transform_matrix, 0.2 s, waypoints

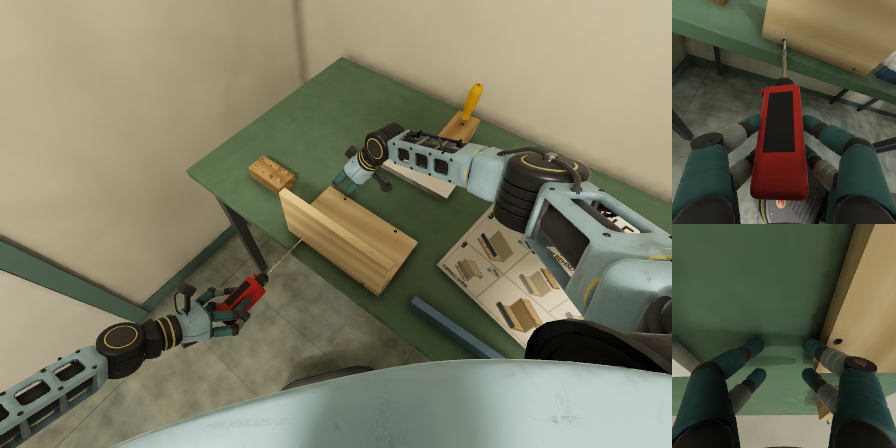R 625 -157 23, 33 27 -91, -63 78 0, 39, tips 19 -28 131, 19 27 131, -19 28 131, -19 -28 131. L 348 156 9, 36 -75 -56, -72 -60 34, 34, tips 19 23 129, 19 -28 131, -19 -24 130, -19 23 130. Base. Head -12 59. Camera 120 -14 668, 50 -11 -86, -21 -98 0
right matrix: -0.703 -0.630 0.329 0.625 -0.572 0.776 0.266 -0.157 -0.423 -0.001 -0.906 0.023; gripper: 0.039; thumb: 0.019 -0.028 0.131; index: 0.019 0.027 0.131; middle: -0.019 0.028 0.131; ring: -0.019 -0.028 0.131
left matrix: 0.590 -0.725 0.356 0.348 -0.286 -0.600 -0.747 0.156 0.755 0.339 -0.561 0.009; gripper: 0.034; thumb: 0.019 0.023 0.129; index: 0.019 -0.028 0.131; middle: -0.019 -0.024 0.130; ring: -0.019 0.023 0.130
base: 0.000 0.000 0.000
head: -0.214 1.028

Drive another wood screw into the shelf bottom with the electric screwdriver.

right matrix: -0.703 -0.630 0.330 0.625 -0.571 0.777 0.265 -0.157 -0.424 -0.002 -0.906 0.023; gripper: 0.043; index: 0.019 0.030 0.132; ring: -0.019 -0.029 0.131
left matrix: 0.585 -0.726 0.361 0.356 -0.285 -0.601 -0.747 0.148 0.759 0.334 -0.558 0.010; gripper: 0.020; thumb: 0.018 -0.011 0.111; index: 0.021 0.025 0.093; middle: -0.017 0.024 0.098; ring: -0.017 -0.025 0.095
